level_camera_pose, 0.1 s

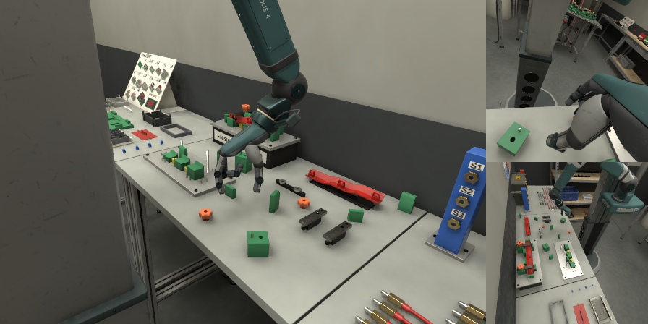R 1 329 588, 6 97 -24, -100 5 -5, 39, tips 15 9 124, 15 84 125, 6 44 74. Base. Camera 445, 1 42 91, 100 -3 0
R500582397506597476400505495039t500500500i500500500m500500500 B500500500

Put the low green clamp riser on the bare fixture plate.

R500582397506597476400505495040 B458500497
